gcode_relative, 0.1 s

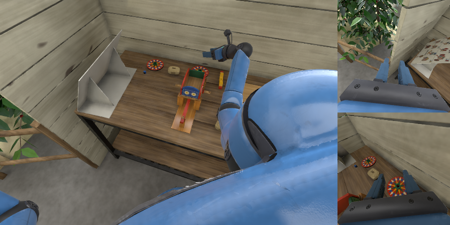R 633 -650 171, 86 5 -50, 6 -100 0, 50. L 623 353 332, 81 -14 -57, -17 -99 0, 28. Base. Head -32 55. Camera 91 -39 691, 49 -30 -82, -53 -85 0

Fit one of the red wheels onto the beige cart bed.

T1 G91 G1 X0.0 Y-0.2 Z-3.7
